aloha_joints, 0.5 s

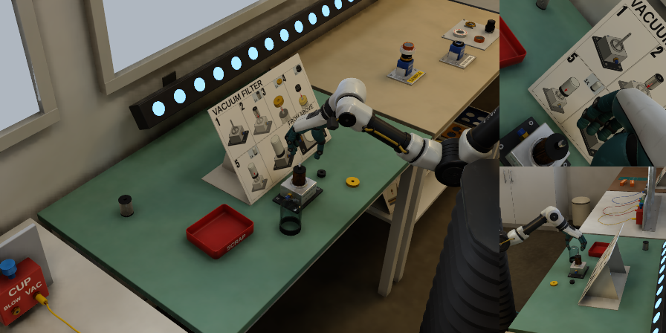R joints 18 9 102 3 -83 11, 524 -294 158, 0 0 -100, 99 -17 0, 51, tips 15 14 124, 21 79 125, 4 80 125, -13 80 122, -28 82 109. Torso joints 413. Base. Camera 423 1041 1161, 15 -77 -62, -98 -19 0
[0.319, 0.160, 1.780, 0.051, -1.454, 0.185, 0.53, 0.015, 0.014, 0.124, 0.021, 0.079, 0.125, 0.004, 0.080, 0.125, -0.013, 0.080, 0.122, -0.028, 0.082, 0.109, 0.413, 0.000, 0.000, 0.000]

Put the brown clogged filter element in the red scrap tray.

[0.293, 0.118, 1.620, 0.007, -1.265, 0.178, 0.53, 0.015, 0.014, 0.124, 0.021, 0.080, 0.125, 0.004, 0.079, 0.125, -0.013, 0.080, 0.122, -0.028, 0.082, 0.109, 0.413, 0.000, 0.000, 0.000]
